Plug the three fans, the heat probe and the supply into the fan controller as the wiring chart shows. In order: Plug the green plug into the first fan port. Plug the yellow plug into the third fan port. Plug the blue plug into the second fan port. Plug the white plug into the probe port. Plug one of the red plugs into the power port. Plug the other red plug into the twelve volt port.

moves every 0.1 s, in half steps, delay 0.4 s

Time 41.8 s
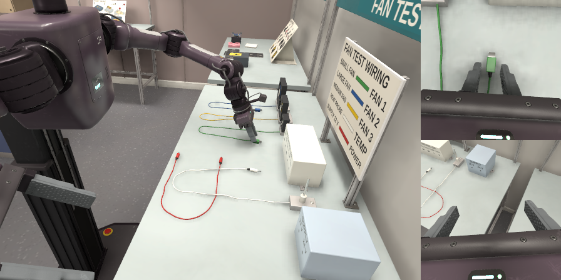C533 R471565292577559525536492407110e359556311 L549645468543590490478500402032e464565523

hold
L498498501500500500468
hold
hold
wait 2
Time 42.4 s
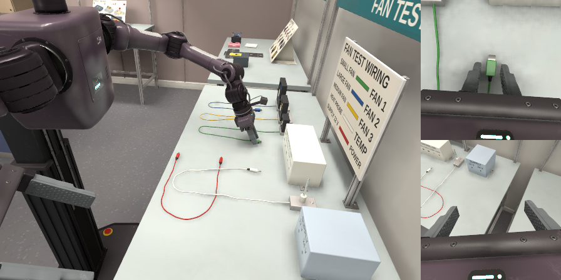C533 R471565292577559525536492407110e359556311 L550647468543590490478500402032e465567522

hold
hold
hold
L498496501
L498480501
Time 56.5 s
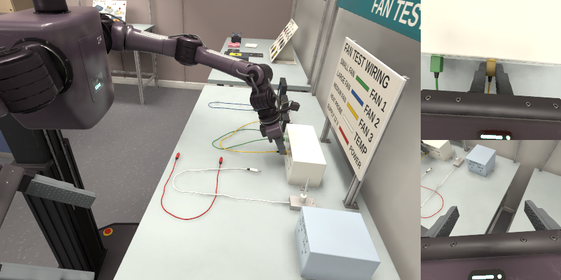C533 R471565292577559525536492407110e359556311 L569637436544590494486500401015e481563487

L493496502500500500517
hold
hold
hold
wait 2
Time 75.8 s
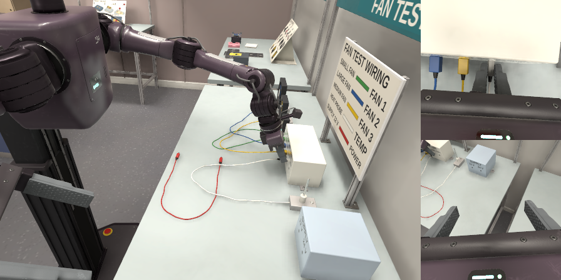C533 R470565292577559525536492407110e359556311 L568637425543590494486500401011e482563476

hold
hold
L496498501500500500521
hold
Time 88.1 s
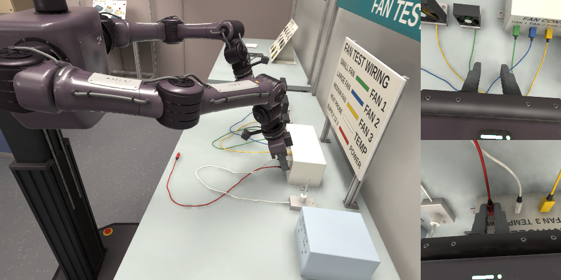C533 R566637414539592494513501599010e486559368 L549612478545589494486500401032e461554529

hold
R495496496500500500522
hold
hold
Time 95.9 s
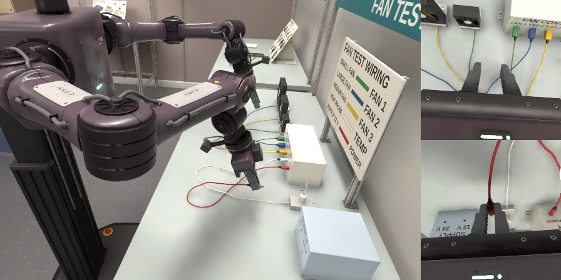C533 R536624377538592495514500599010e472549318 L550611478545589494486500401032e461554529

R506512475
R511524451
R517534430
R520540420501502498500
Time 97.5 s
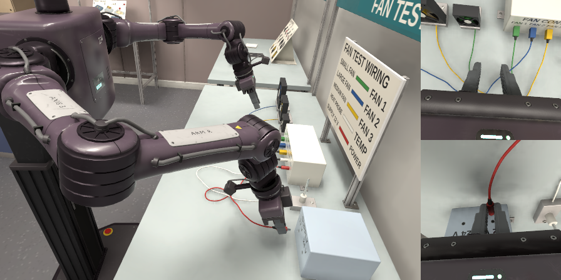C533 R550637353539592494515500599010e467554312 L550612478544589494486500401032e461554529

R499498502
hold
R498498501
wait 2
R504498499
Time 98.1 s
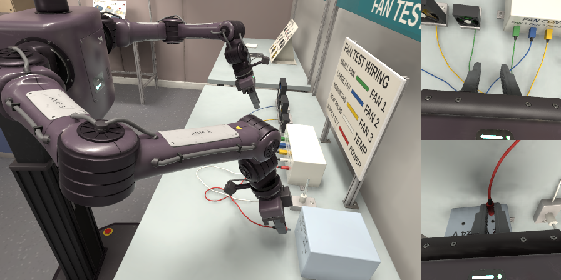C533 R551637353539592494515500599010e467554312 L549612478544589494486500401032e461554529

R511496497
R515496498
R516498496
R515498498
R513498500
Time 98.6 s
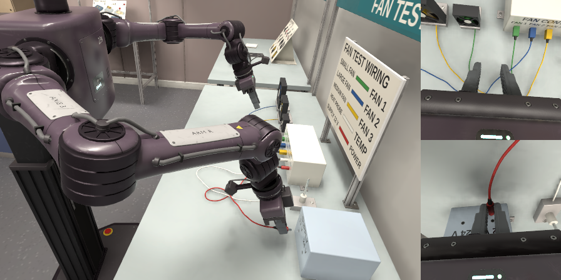C533 R552637353539592494515500599010e467554312 L549612478544589494486500401032e461554529

R511498499
R509498498
R511498497
R516498496
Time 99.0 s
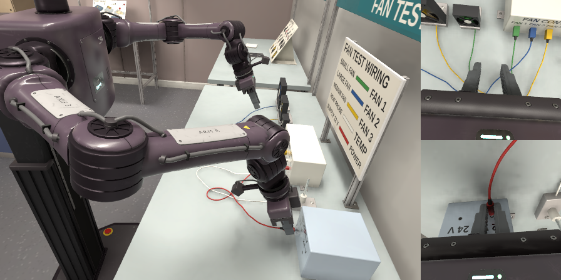C533 R555637353539592494515500599010e469554314 L550612478544589494486500401032e461554529

R520498498
R520498496
R520498496
hold
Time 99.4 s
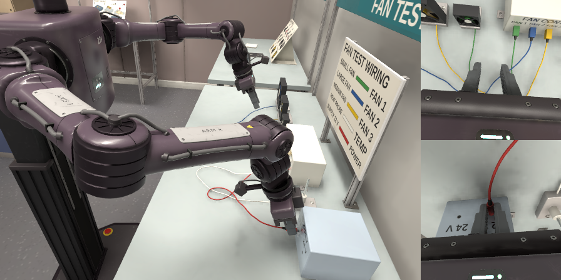C533 R557637352538592494514500599010e470554316 L549612478545589494486500401032e461554529

hold
R504496499
R496496499
R496496501
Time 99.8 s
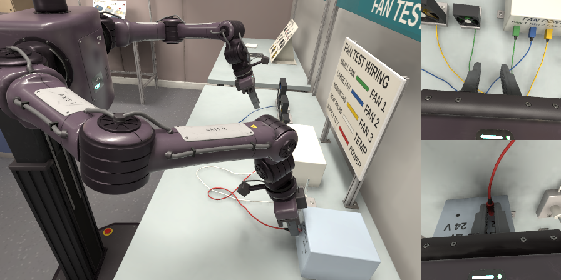C533 R558638352537593494514500599010e472554318 L549612478545589494486500401032e461554529

hold
hold
R496496501501500498522
hold
hold
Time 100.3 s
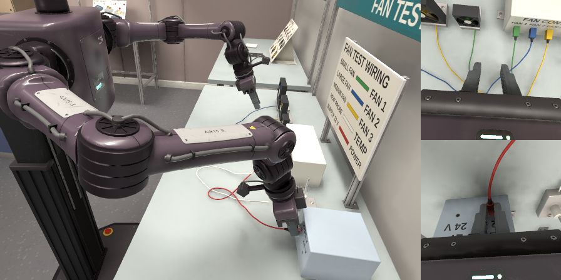C533 R558638352538592494515500599010e471554316 L550612478544589494486500401032e461554529

hold
hold
hold
R494490500
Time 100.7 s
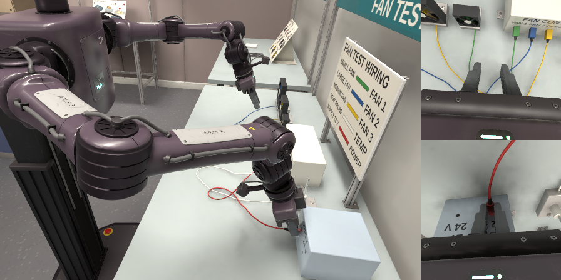C533 R558638352539592495515500599016e470554316 L550612478544589494486500401032e461554529

R487472502
R476452503500500500540
R465442504500500500540e489474486
R454440507500500500540
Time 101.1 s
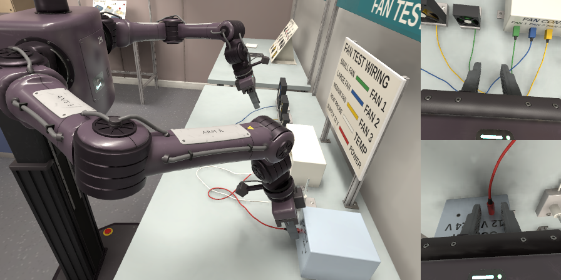C533 R558637352539592494515500599032e470554316 L549612478545589494486500401032e461554529

R441438507499500502540
R433438509499500502540
R430440510500500500531
R437448508e480470483
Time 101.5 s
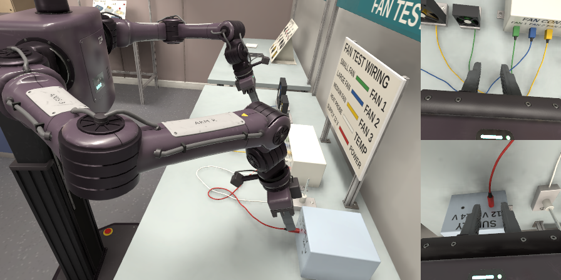C533 R553628353539592495515500599032e467551312 L549612478544589494486500401032e461554529

R454462507e488464492
R472478504e496476499
Re501488502
R498498501
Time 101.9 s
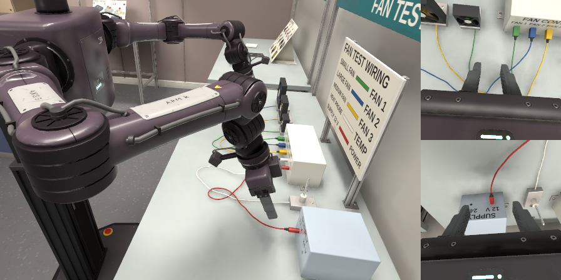C533 R539615355539592494514500599072e461546306 L549612478544589494486500401032e461554529

hold
hold
hold
hold
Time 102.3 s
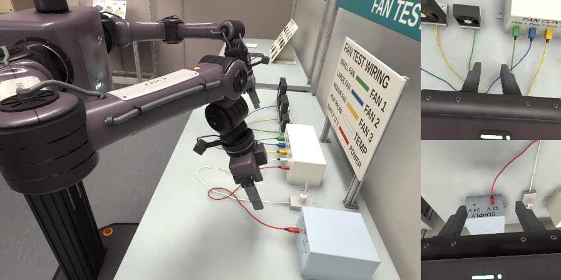C533 R533610356539592494514500599080e458540304 L549612478545589494486500401032e461554529

hold
R498498499
hold
hold
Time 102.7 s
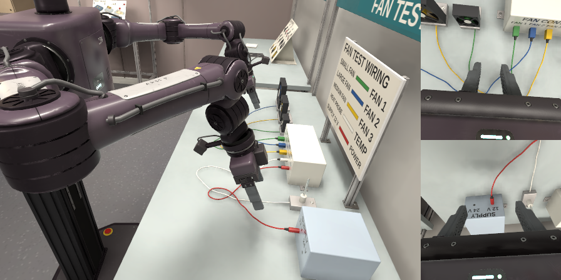C533 R533610356539592494514500599080e458540304 L549612478544589494486500401032e461554529

hold
hold
hold
hold
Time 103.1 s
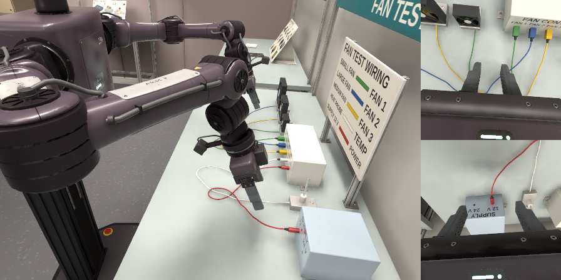C533 R533610356539592494514500599080e458540304 L550612478544589494486500401032e461554529

done
